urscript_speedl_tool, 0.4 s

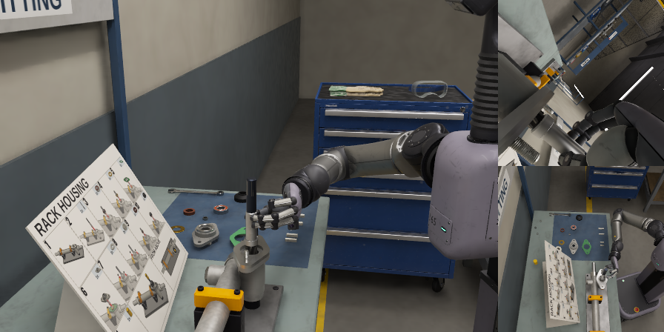R 8 383 855, -91 5 -41, 40 -10 -91, 14, tips 14 22 104, 20 48 105, 6 49 105, -8 36 47. Base. Camera 572, 0 31 95, 100 1 0

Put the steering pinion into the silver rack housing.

speedl(in_tool([0.022, -0.001, 0.001, 0.00, 0.00, 0.00]), a=5)
rq_move(255)
set_thumb([-0.004, 0.000, 0.000])
set_index([0.000, 0.000, 0.000])
set_middle([0.001, 0.003, 0.004])
set_ring([0.000, 0.000, 0.000])
set_base([0.000, 0.000, 0.000])
